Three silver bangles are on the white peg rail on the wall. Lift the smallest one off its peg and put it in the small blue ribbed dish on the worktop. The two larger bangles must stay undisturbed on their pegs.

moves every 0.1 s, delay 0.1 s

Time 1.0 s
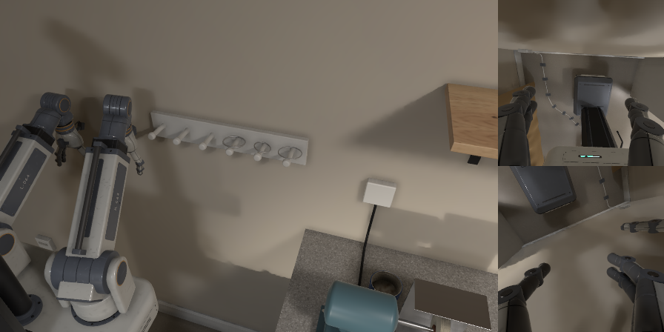C540 R401696494483595525426471560079t500448646i512544647m488544647e408652459 L350717512500600500595500468126t500575645i512426647m488426647e343666491

R500471499506514514500t500509500i500488500m500488500
R503471497506513514500t500509500i500488500m500488500
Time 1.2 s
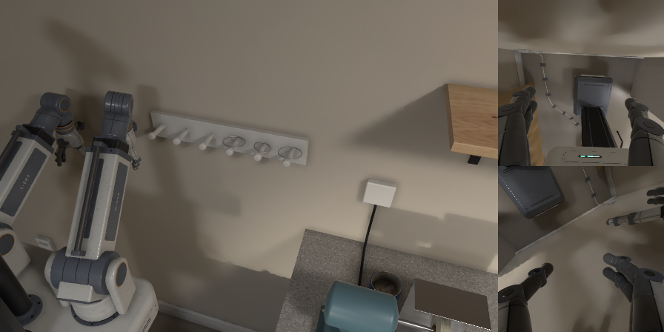C540 R401691494478593530433464565071t500451646i512539647m488539647e409651457 L350717512500600500595500468126t500575645i512426647m488426647e343666491

R507471496505513514500t500509500i500489500m500489500
R510471495504513515500t500509500i500495500m500495500
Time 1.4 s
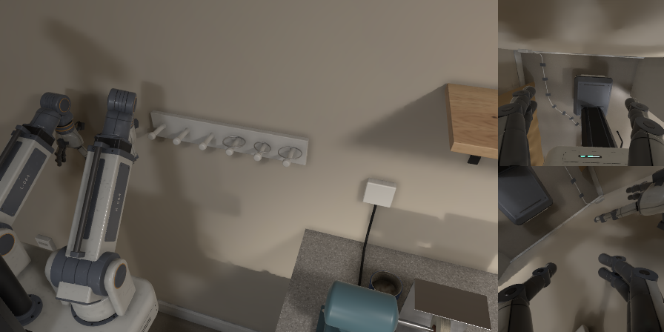C540 R402685494472589536443455569058t500456646i512532647m488532647e413648454 L350717512500600500595500468126t500575645i512426647m488426647e343666491

R515472493504512516500t500512500i500496500m500496500
R520473491505512516500t500512500
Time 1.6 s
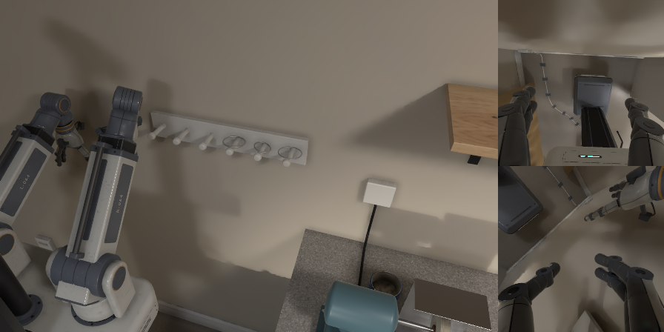C540 R404679493467585541455448572049t500462646i512528647m488528647e417645451 L350717512500600500595500468126t500575645i512426647m488426647e343666491

R526475488505512515500t500503499i500495499m500495499
R532477486505511515500t500510497i500490497m500490497
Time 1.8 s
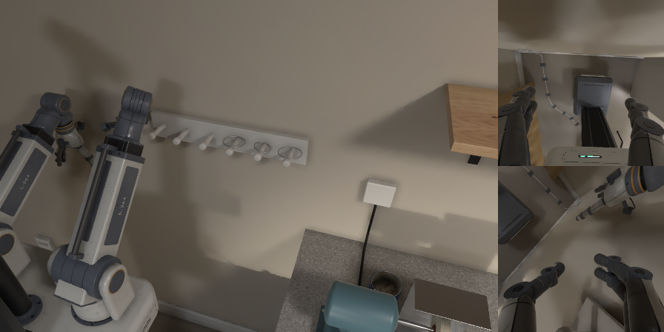C540 R408674491461579547467440573041t500469646i512527647m488527647e422643448 L350717512500600500595500468126t500575645i512426647m488426647e343666491

R538479484505511514500t500504499i500497499m500497499
R544482482506511513500t500511498i500495499m500495499
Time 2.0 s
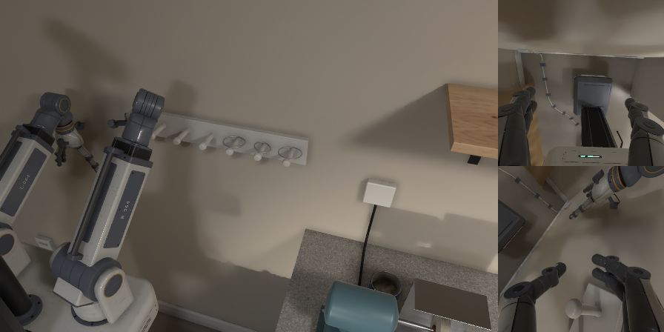C540 R415669488457573553479435573033t500472644i512522645m488522645e429642443 L350717512500600500595500468126t500575645i512426647m488426647e343666491

R547485479507510511500t500499501i500505501m500505501
R550488478508510508500i500505501m500505501
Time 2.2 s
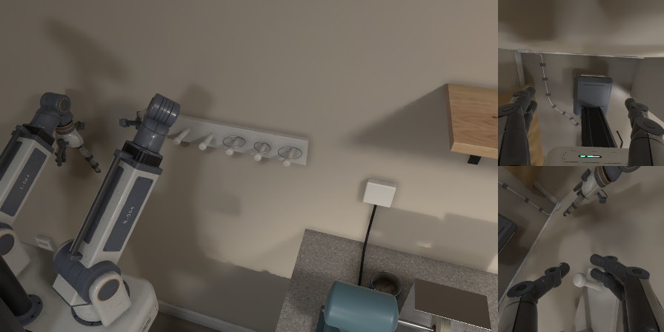C540 R426665484455565561493429571027t500477644i512521645m488521645e441643434 L350717512500600500595500468126t500575645i512426647m488426647e343666491

R551491477509510506500
R552493476509509504500t500498501
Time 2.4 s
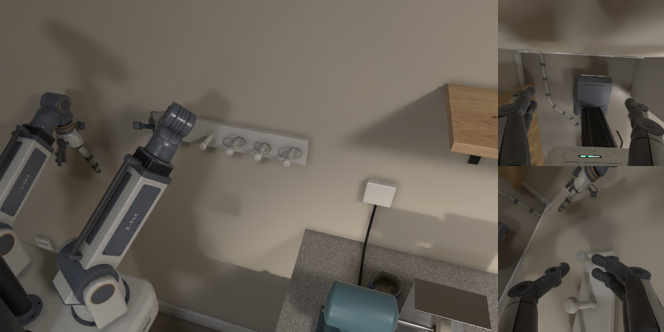C540 R437663479457559568502425566035t500473645i512525646m488525646e448644428 L350717512500600500595500468126t500575645i512426647m488426647e343666491

R552495474509509503500
R552497474509509502500
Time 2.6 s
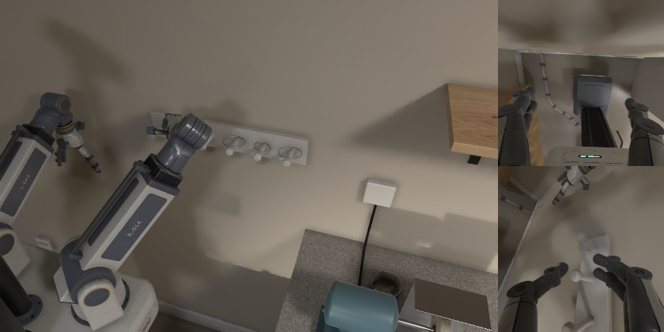C540 R448662474460553574508421561036t500473645i512526646m488526646e455646421 L350717512500600500595500468126t500575645i512426647m488426647e343666491

R551498475508509500500
R551499475508509499500
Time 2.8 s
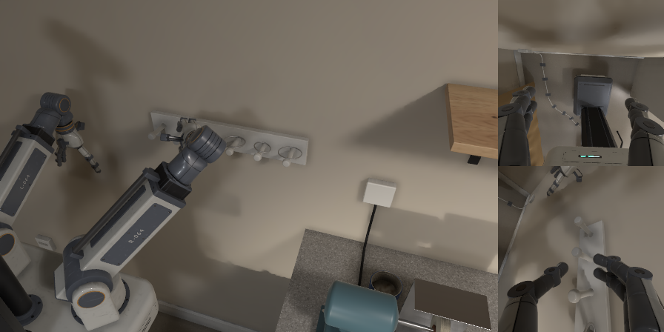C540 R458661469464548580512417555036t500473646i512526646m488526646e461648414 L350717512500600500595500468126t500575645i512426647m488426647e343666491

R552500475507509499500
R552501475507508499500
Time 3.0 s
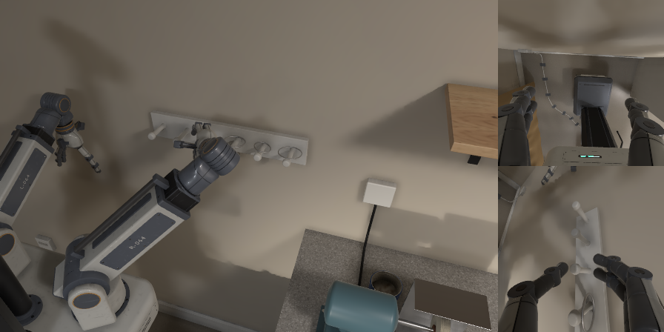C540 R469661464469544585515414550036t500473646i512526646m488526646e468649409 L350717512500600500595500468126t500575645i512426647m488426647e343666491

R553501477506507499500
R554502478505506499500
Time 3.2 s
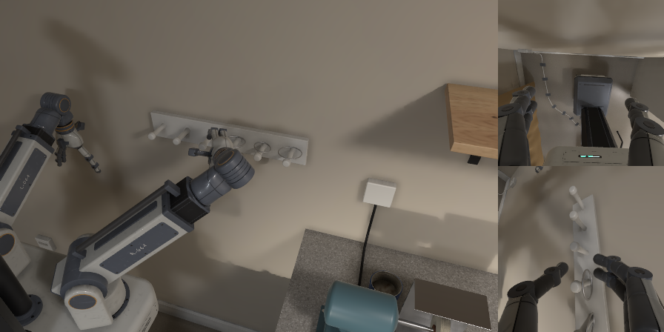C540 R480662459474540588517412545036t500473646i512526646m488526646e475651403 L350717512500600500595500468126t500575645i512426647m488426647e343666491

R554503480505505500500
R555505482505504500500
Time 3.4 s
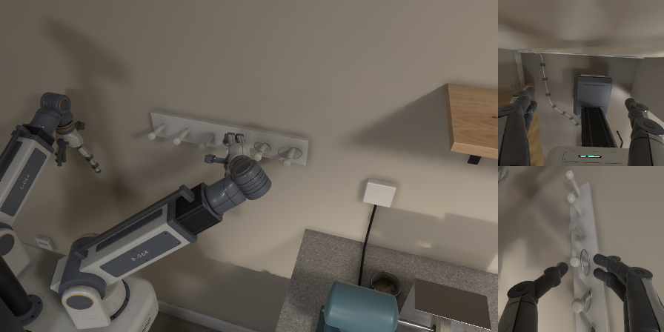C540 R491662455477537590518411541036t500473646i512526646m488526646e483652399 L350717512500600500595500468126t500575645i512426647m488426647e343666491

R552505485504502501500
R549506489503501502500
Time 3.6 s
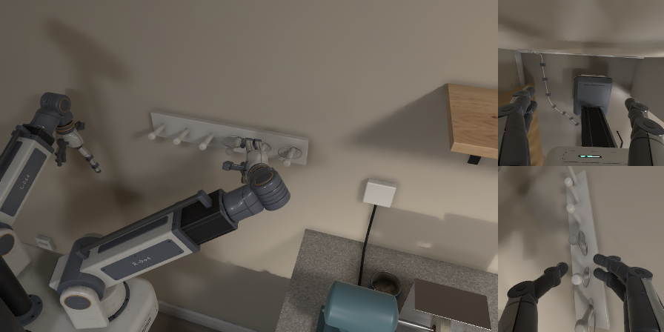C540 R499663452478534591519410538036t500473646i512526646m488526646e488653398 L350717512500600500595500468126t500575645i512426647m488426647e343666491

R540506495503500502500
R530507502503499501500
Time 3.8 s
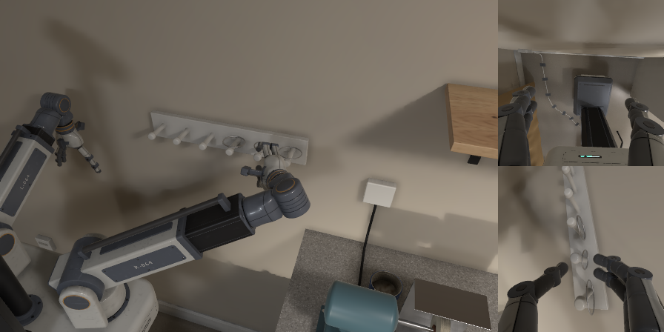C540 R509664450477532592521409536036t500473646i512526646m488526646e498655395 L350717512500600500595500468126t500575645i512426647m488426647e343666491

R517505504
hold
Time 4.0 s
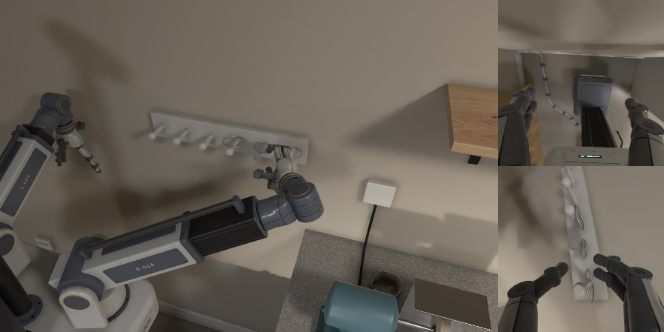C540 R515666451476529592521408534036t500473646i512526646m488526646e505657395 L350717512500600500595500468126t500575645i512426647m488426647e343666491

R500499500
hold
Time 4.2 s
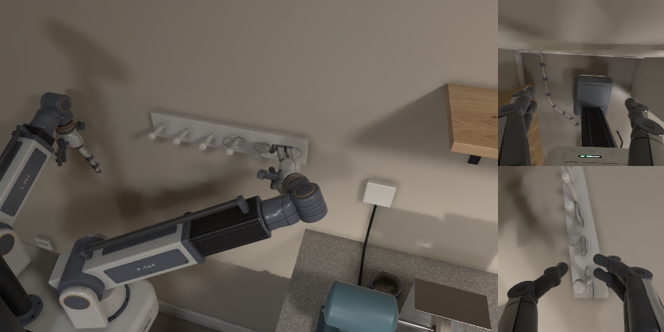C540 R516666451476529592521408534036t500473646i512526646m488526646e507658396 L350717512500600500595500468126t500575645i512426647m488426647e343666491

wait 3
R498498500
R498497500
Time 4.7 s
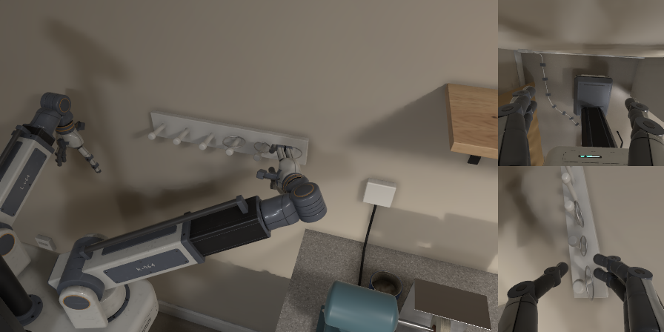C540 R516666451476530593521408535036t500473646i512526646m488526646e507657396 L350717512500600500595500468126t500575645i512426647m488426647e343666491

hold
hold
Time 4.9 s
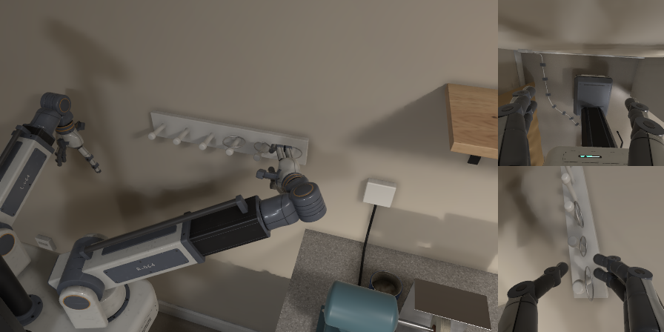C540 R515666451476530593521408535036t500473646i512526646m488526646e507657396 L350717512500600500595500468126t500575645i512426647m488426647e343666491

R499499501
R498502509500501501500
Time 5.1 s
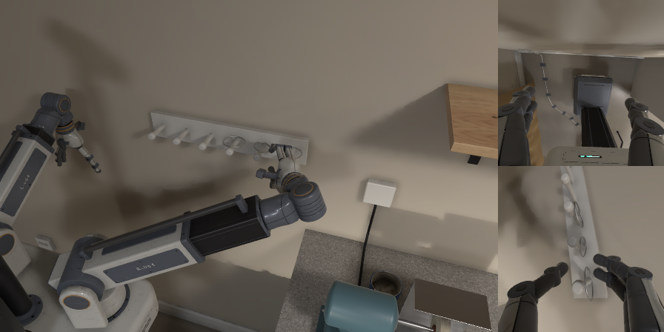C540 R515666452476530593521408535036t500473646i512526646m488526646e507657396 L350717512500600500595500468126t500575645i512426647m488426647e343666491

R497505519
R496507525500502501500
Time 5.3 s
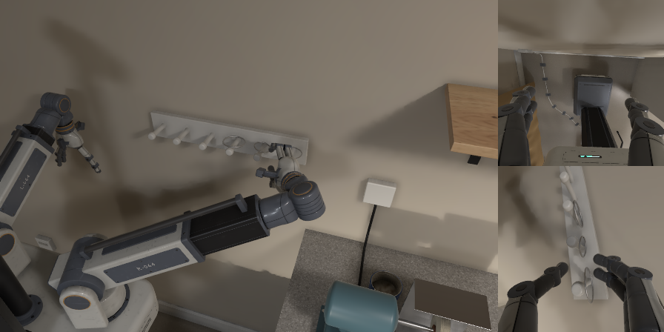C540 R515667454477529593522409534036t500473646i512526646m488526646e506657397 L350717512500600500595500468126t500575645i512426647m488426647e343666491

R496507526501503500500
R496507523 L499499500
